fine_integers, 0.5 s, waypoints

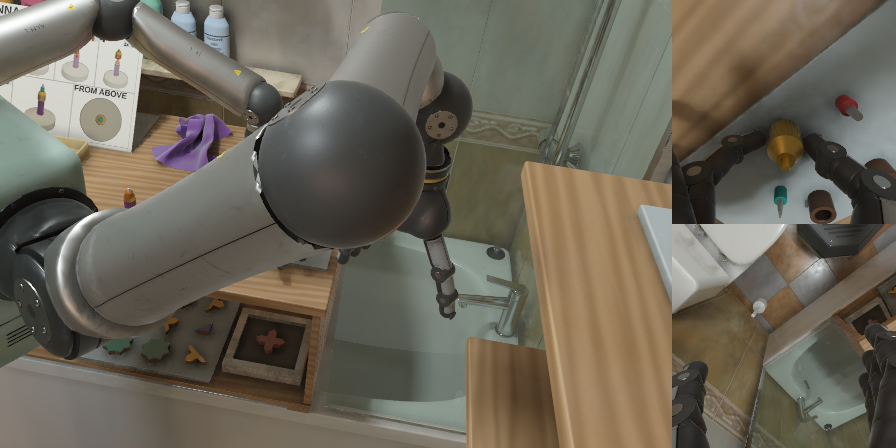R 407 -379 326, 0 0 -100, 0 100 0, 126, tips 0 -75 145, 23 74 147, 0 74 147, -23 74 147. L 582 50 32, 0 0 -100, 16 99 0, 30, tips 0 25 145, 23 -99 132, 0 -23 146, -23 -102 129. Base. Camera -133 -687 863, 63 49 -61, 67 -74 10
40696,-37860,32649,-1,-31396,-31,12610,0,-7530,14509,2303,7362,14674,0,7363,14674,-2303,7363,14674,58181,5006,3200,2573,31283,37,3038,0,2546,14455,2303,-9897,13239,0,-2262,14648,-2303,-10245,12896,0,0,0

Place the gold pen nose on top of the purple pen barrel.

40693,-37866,32647,-1,-31404,-11,12610,0,-7528,14510,2303,7360,14675,0,7361,14675,-2303,7361,14675,58072,5027,3856,2575,31287,38,701,0,971,13996,2303,-9700,13437,0,188,13807,-2303,-9645,13396,-3,-3,-2
